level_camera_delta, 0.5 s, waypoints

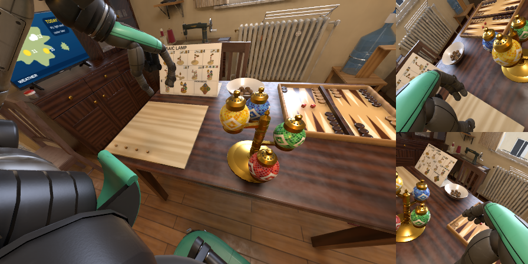R 433 127 133, -36 92 13, -12 -19 98, 96, tips 15 -12 123, 21 106 124, 4 106 125, -13 107 122, -28 104 102. L -114 148 314, -1 100 0, -73 0 -68, 40, tips 15 -19 124, 24 -74 125, 7 -75 125, -10 -41 66, -21 -40 59. Base. Head 35 37. Camera 474, -8 72 69, 99 11 0

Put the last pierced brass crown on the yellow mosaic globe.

done
